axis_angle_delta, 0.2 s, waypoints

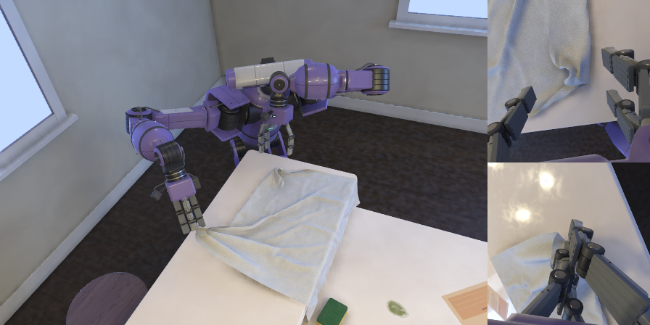R 591 -459 109, 49 4 -87, -87 -3 -49, 0. L 376 -81 132, 28 -19 -94, -70 -71 -6, 89. Camera 1471 -482 1111, -73 18 -66, 32 94 -10

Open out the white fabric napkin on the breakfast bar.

right position: -0.6 -1.9 -4.0; rotation: -0.21 0.94 0.28 11.6
left position: 0.1 0.0 0.0
